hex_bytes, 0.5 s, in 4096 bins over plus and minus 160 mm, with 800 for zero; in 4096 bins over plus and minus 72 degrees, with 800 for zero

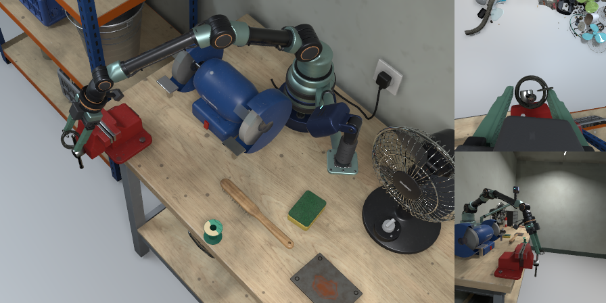R -355 1499 1034, -42 90 -14, -50 -11 86, 54. Camera 1619, 3 83 55, 100 -3 0

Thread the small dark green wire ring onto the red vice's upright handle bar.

75D7C499A804800800266
